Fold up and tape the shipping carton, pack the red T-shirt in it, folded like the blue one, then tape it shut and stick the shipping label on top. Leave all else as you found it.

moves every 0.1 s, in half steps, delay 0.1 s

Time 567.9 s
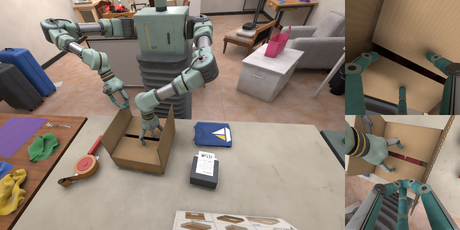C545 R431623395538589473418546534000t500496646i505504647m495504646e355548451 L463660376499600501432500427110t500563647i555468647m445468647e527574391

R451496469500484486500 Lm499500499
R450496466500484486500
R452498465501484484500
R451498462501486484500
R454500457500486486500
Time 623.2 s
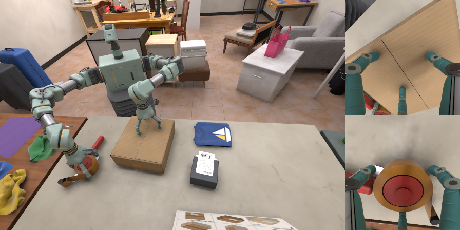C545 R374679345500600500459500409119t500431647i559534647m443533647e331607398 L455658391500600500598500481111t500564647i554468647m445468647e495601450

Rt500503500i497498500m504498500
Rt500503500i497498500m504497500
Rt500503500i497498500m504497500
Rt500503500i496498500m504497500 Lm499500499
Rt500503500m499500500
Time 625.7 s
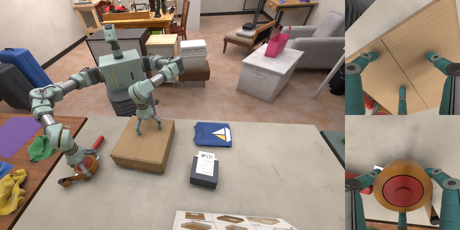C545 R374679345500600500459500409100t500444646i551530647m449529646e331607398 L455658391500600500598500481112t500564647i556468646m445468646e495601450

R501486503 Li501500500
R501482503
R501482503 Lt500499500
R501480503
R503476502 Li500500501
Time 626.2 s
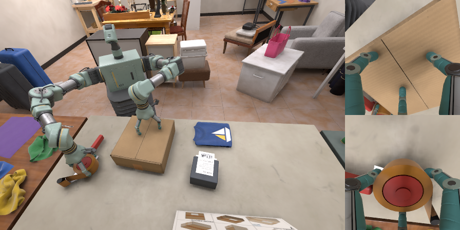C545 R374677345500600500459500409100t500444646i551530647m449529646e330606398 L455658391500600500598500481112t500564647i556468646m445468646e495601450

R503474502
R503472502
R501472503 Lm502501501
R501472503 Lt500499500
R501470503i463477492m538476491 Li500500501
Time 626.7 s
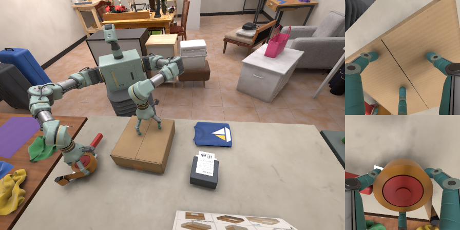C545 R374672345500600500459500409100t500444646i551530647m449529646e331603399 L455658392499600500598501481112t500563647i556468647m445468647e495601450

R502470504
R502468504499502497500 Li499500501
R501466503501504496500
R501464503500508493500
R501462503498510492500 Lt500499500i499501500
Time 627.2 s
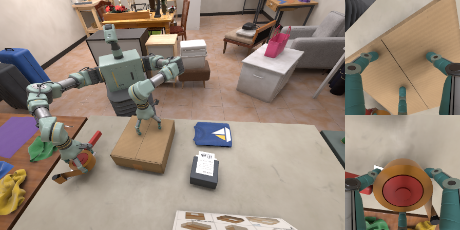C545 R374666345502600500457501410100t500443646i551529647m450529647e330600400 L455658392499600500598501481112t500563647i556468647m445468647e495601450

R502462504498512489500
R503460502499514487500
R507460500497514486500 Lm503501500
R510456500498516484500 Li498501501
R513456499498518482500i463477492m537475491
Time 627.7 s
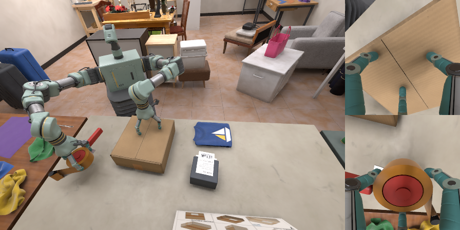C545 R375659345511599497448504415100t500443646i551529647m450529647e326598402 L455658392499600500598501481112t500564646i556468646m445468646e495601450

R514454497499520480500
R515456496500522478500
R517458497500524476500
R519458496502524472500 Lt500498500i497501501
R521460495503526471500
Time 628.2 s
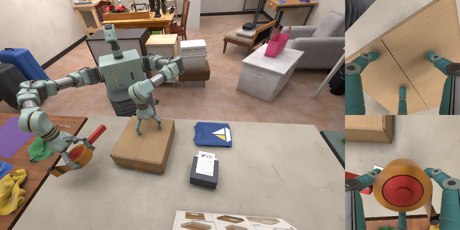C545 R379651343527596494436513424099t500443646i551529647m449529647e322598403 L455658392500600500598500481112t500564646i556468646m445468646e495601450

R522462493504526469500
R524464492504528469500
R524466492505528467500 Lt500498501
R526470494508528467500 Lm504501501
R524474492508526467500
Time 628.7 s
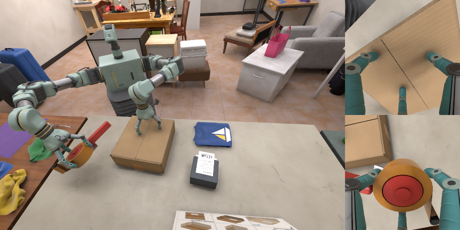C545 R385644341547588490428532439099t500443646i551529647m449529647e317602404 L455658392500600500598500481112t500563647i556468646m445468646e495601450

R524476492511526466500 Li496502501
R524480492511524466500
R524484492511524466500
R525486488513522467500
R526488486513520467500
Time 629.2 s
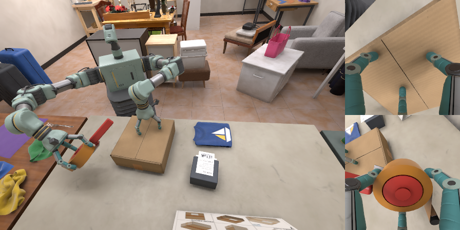C545 R391640339565575487429555456099t500443646i551530647m449529646e313607403 L455658392500600500598500481112t500563647i556468646m445468647e495601450

R530488484514520469500i464476492
R531490483515520467500
R534488482515518467500 Li495502502
R533488479516518465500 Lt500498500
R537488477516516465500
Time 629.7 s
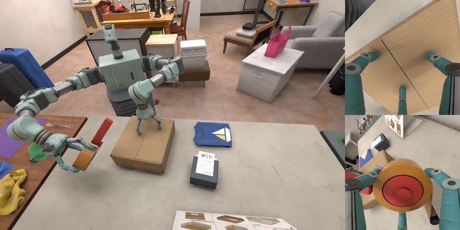C545 R397638335578561484438573471099t500443646i551529647m449529646e313613402 L455658392499600500598500481111t500563647i556468647m445468647e495601450

R537490477519516465500 Li495502501
R540492477519516465500
R540494477520514463500 L502512504
R542496478520512463500
R543496479521512466500
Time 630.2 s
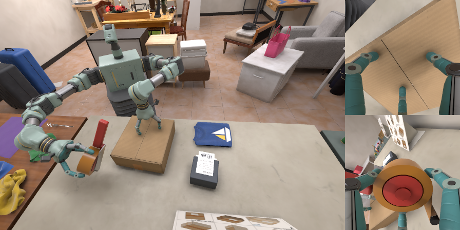C545 R407637329590539482459591492099t500444646i551529647m449529646e318623399 L455658392499600500598501480111t500563647i555468647m445468647e495601450

R544496482520510467500
R543496483520508467500i464475492m536474491 Li494502501
R542496485519508469500
R542498488517506471500
R543498490515504474500
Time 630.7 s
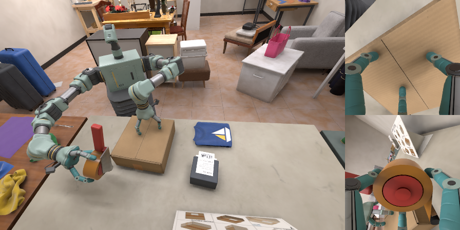C545 R415636325596522481479598506099t500443646i551529647m449529646e324630397 L455658392499600500598501481111t500563647i555468647m445468647e495601450

R544502492514504476500 Li494503500
R548508494512502479500
R549512495511502483500
R552518494510502485500
R551522496510502485500
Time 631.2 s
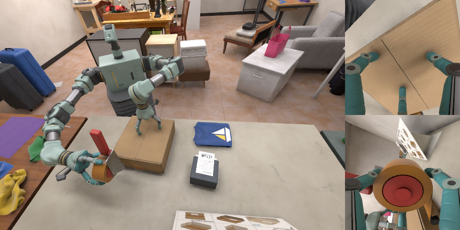C545 R426638322598508481496598517099t500443646i551529647m449529646e335638395 L455658392500600499598500481111t500564646i555468646m445468647e495601450

R551524496509500487500 Lm503500501
R547526498508500488500
R543522498504500491500
R536522500
R528518502502500497500 Li494503502
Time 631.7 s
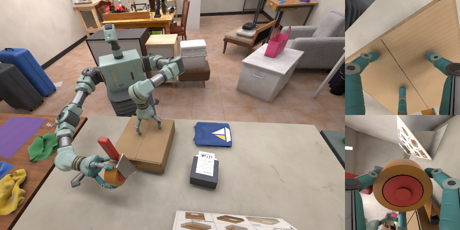C545 R435643321598501481503597522099t500443646i551529647m449529646e344643395 L455658392499600499598500481111t500563646i555468646m445468647e495601450

R521514502
R513512502 Lm503500500
R508508503
R504506505 Lt500498501
R502506508
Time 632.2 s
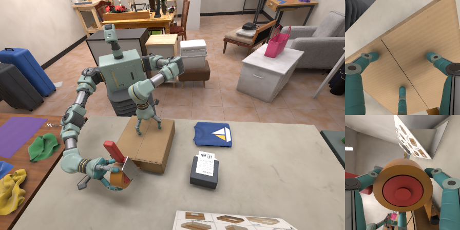C545 R439647320598500481504597523099t500443646i551529647m449529646e350645395 L455658392499600500598501481110t500563647i555468647m446468647e495601450

R502504511
R502502511
R500500510t500530495i465476492m535473491 Lm502500500
R500500510 Lt500498500
hold
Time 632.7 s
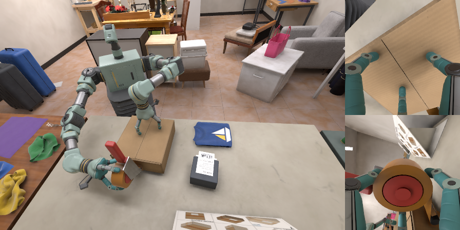C545 R439649321598500481504597523099t500443646i551529647m449529646e349647395 L455658392500600500598500481110t500563647i555468647m446468646e495601450

R502498508 Li495503501
R502498508
Lm501501501
hold
R501496506
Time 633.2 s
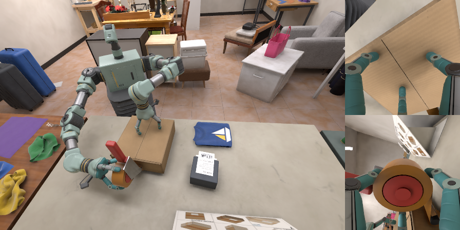C545 R439649322598500481504597523099t500443646i551529647m449529646e348647395 L455658392499600500598501481110t500563647i555468647m446468647e495601450

Lt500498500
hold
Li495502500
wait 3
Lm501500500
R499496504 Lm500501500
Lm500501500
Lm500501500
Li496503501m500500501
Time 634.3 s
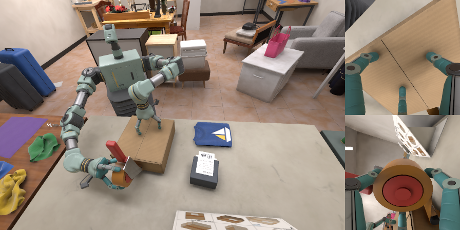C545 R439649322598500481504597523099t500443646i551529647m449529646e348647395 L455658392499600499598500480110t500564646i555468646m446468647e495601450

R501494506
hold
Li496502502
R501496506 L503512502501500498500m499500500
R500496507t500531496i466476493
R500496510
L502512504i496503501
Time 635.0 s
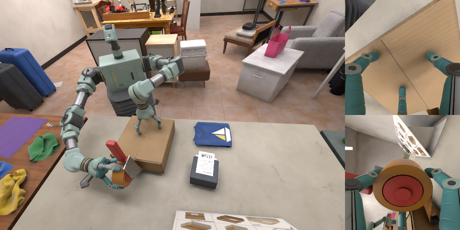C545 R439649323598500481504597523100t500443646i551529647m449529646e347648395 L455658392500600500598500480110t500563646i554468647m446468647e495601450

R502496508
R502496508e498498499 Li497503501
R503496509e500498500 Lt500498501
R500496510e498498499
R502494508
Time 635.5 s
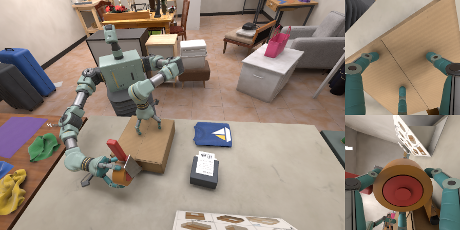C545 R439649324598500481504597523100t500443647i551529647m449529646e345648395 L455658392500600500598500480110t500563647i554468647m445468647e495601450

R502496511 L503510502i497503500m499500499
hold
R502496511 Lt500498500
R502496511t500531496i465478493m533472491 L502510504
R502496511 Li497503501
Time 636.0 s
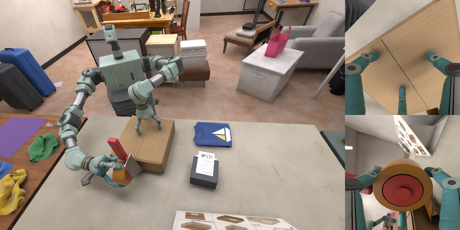C545 R439649325598500480504597522099t500443647i552528647m451529646e343648395 L455658392500600500598500481110t500563647i555468646m445468646e495601450

R503496509501500498500 Lm498500501
R504496512
Rt500531496i464480493m532471491
R504494512 L503512502
R505496511 Li498502501m498500500
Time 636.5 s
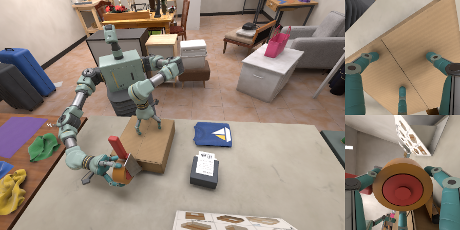C545 R439649325598500480504598522100t500442647i553527647m452529646e342649396 L455658392500600500598500480110t500563647i555468647m446468647e495601450

R502496504503500499500i463482493m530470491
hold
Lt500498500
hold
Rt500532495m530469491
Lm497501500
R504494505
Rt500531496i463482494m530468491 Li498502500
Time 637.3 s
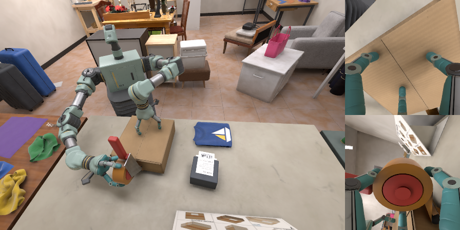C545 R439649325598500480504598521099t500442647i553527647m451529646e342649396 L455658392500600500598500481110t500563646i555468647m445468647e495601450

hold
R505492506
hold
R505490506i463483494m530468491
hold
R504490505
R503490507
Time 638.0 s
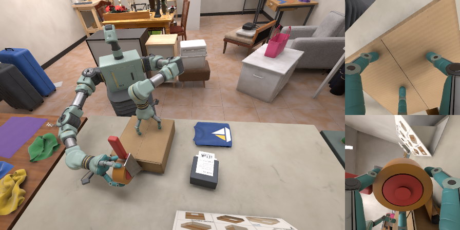C545 R439649325598500480504598521100t500442647i552528647m451529647e342648395 L455658392500600500598500481110t500563646i555468646m445468646e495601450

R503488507t500532495m529467490 Lm497501500
R503486507 Li498502501
R504486505
R504486505t500531496i463483494
R505484506 Lm496501500
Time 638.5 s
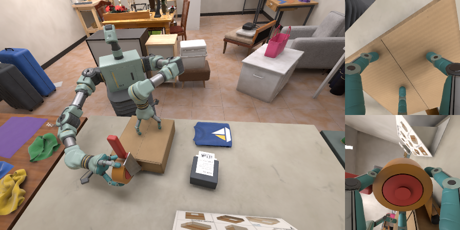C545 R439647325598500480504598521100t500442647i552528647m451528646e342647395 L455658392500600500598500481111t500563646i555468646m445468646e495601450

R504482508
R504482508 Lt500498501
R503482507
R503480507
R504478508 Li498502501m498500500
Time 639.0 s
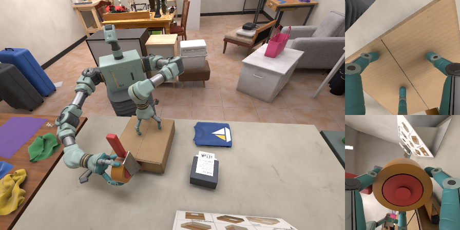C545 R439645325598500480504598521100t500442647i552528647m451528646e342646395 L455658392500600500598500481111t500563647i555468646m444469646e495601450

R504478508i463484493m529466490
R504480508
R503480507
R503480507 Lm498500501
R503478507 Lt500499500
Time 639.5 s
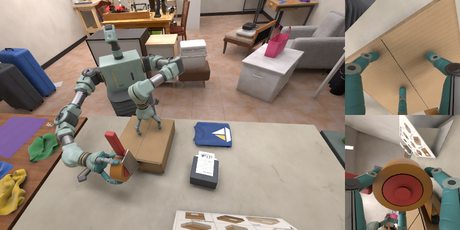C545 R439641325598500480504598521100t500442647i552528647m450528646e341644395 L455658391500600500598500481111t500563647i555468647m444468646e495601450

R504478508
R504480508 L502512504
R504480508 Lm498500500
R503480509 Lt500499500
R505480511503498499500 Lm499500500
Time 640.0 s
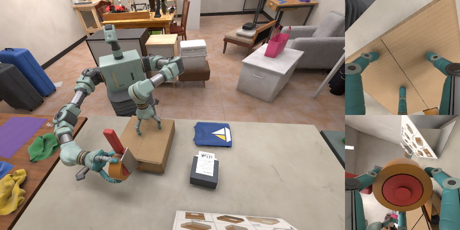C545 R439638325598500480504598521100t500442647i552528647m450528646e341642395 L455658392500600499598500481111t500563647i555468647m445469647e495601450

R505480513501498498500
R507480514500500500500
R508480517500500500500m528465491 Lm499500499
R506480519500500500500
R507482522 Li498502501
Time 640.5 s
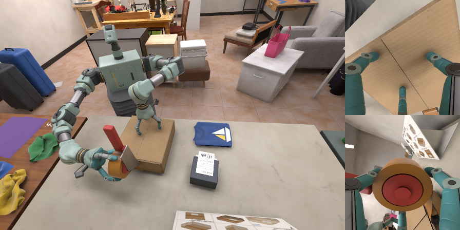C545 R439636326598500480503598518100t500442647i552528647m451528647e340641395 L455658391500600500598500481111t500563647i555469647m445469647e495601450

R507486522500498500500
R507492522
R509494523500498500500 Lm500499500
R509496523499500502500i468482494m532470490 Lt500499500
R503490517497500501500i473478494m538473490 Lm500499501
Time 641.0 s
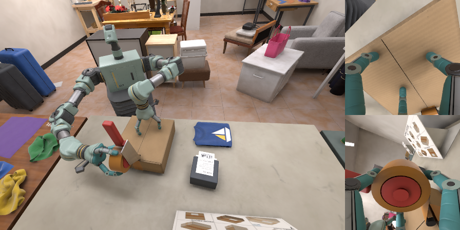C545 R440633330598500481503599516100t500442647i544532646m443522646e337640395 L455658392500600500598500481111t500563647i555468647m444469646e495601450

R503490517496500499500i475476494m539474490
R503492517496500499500m539475491 Lm501499501
R504494519
R504494519496500502500i474476495m539475491 Li499502501
R504494519496500502500i474475494m539476491
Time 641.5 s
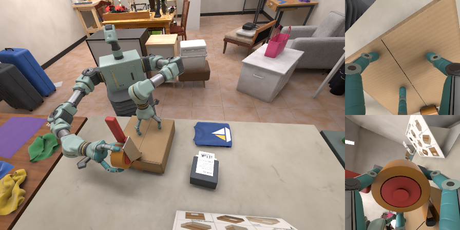C545 R441632333598500480503599514100t500441647i546531647m444523647e335640395 L455658392499600500598501481111t500563647i555468647m444468647e495601450

R505494518t500533495 Lt500501500
R505494518496500499500
R505494518t500532496i473475494m537476491
R505494518494500501500 Li499501500m501499500
R505496518
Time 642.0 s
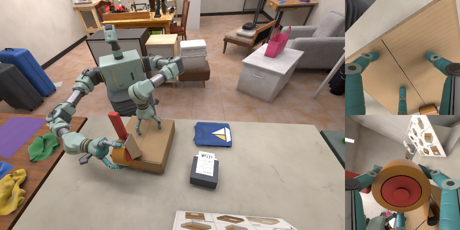C545 R441632336598500480503599511100t500441647i548529647m446525647e333640395 L455658391499600500598501481111t500563647i555469647m444468647e495601450

R505496518496500502500i473474493m537476491
R504496519
R504496519494500501500 Lm502499501
R504496519
R505498518494500501500
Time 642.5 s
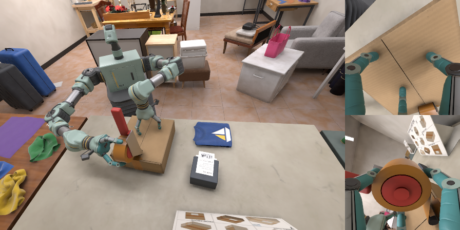C545 R442631340598500480502600508100t500441647i550528647m448526646e331640396 L455658391499600500598501481111t500563647i555469646m444468646e495601450

R505498518m536477492
R506498516496500502500 Li498501501
R504498515496500502500
R504498515
R504498515496500502500
